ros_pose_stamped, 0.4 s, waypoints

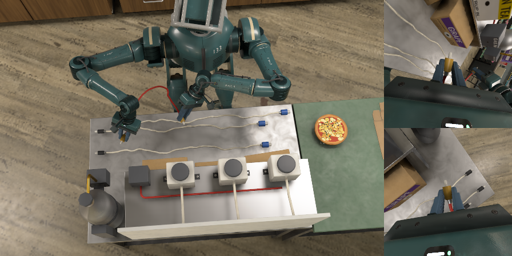R 425 -374 207, 30 -29 -91, -45 -88 13, 18. L 371 -118 228, 46 -50 -74, 32 -68 66, 18. Base. Camera 1005 -98 1804, -35 1 -94, 10 100 -2
right_pose: {position: {x: 0.4252, y: -0.3743, z: 0.2067}, orientation: {x: 0.953, y: -0.215, z: 0.183, w: 0.109}}
right_gripper: {position: 0.0184}
left_pose: {position: {x: 0.3707, y: -0.1175, z: 0.2278}, orientation: {x: 0.900, y: 0.239, z: 0.171, w: 0.321}}
left_gripper: {position: 0.0184}
base: {forward: 0.0000, left: 0.0000, turn_left: 0.000}

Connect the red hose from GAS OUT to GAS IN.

right_pose: {position: {x: 0.4613, y: -0.4234, z: 0.2083}, orientation: {x: 0.972, y: -0.102, z: 0.187, w: 0.099}}
right_gripper: {position: 0.0001}
left_pose: {position: {x: 0.3866, y: -0.2595, z: 0.2394}, orientation: {x: 0.889, y: 0.127, z: 0.170, w: 0.407}}
left_gripper: {position: 0.0004}
base: {forward: -0.0002, left: -0.0002, turn_left: 0.000}
